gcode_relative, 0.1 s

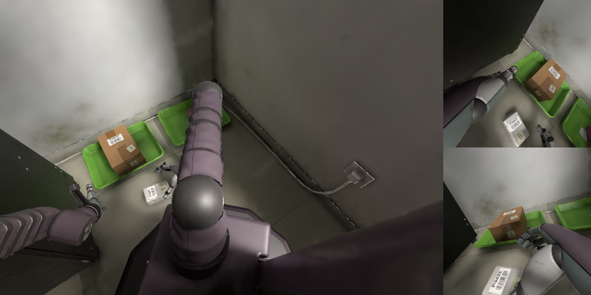R 327 -373 112, 70 43 -57, 56 -83 6, 114, tips 16 -25 137, 21 110 141, 4 109 141, -13 110 136, -28 111 118. L 410 -271 291, -27 -79 -55, -81 -12 58, 32, tips 61 -118 83, 27 -159 110, 4 -171 116, -18 -161 111, -41 -134 99. Camera -16 -69 1033, 10 -51 -85, -98 -19 0

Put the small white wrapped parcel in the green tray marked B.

T1 G91 G1 X6.4 Y3.9 Z-13.3
T2 G91 G1 X0.0 Y0.0 Z0.0 A0.0 B0.0 C0.0 S31.2
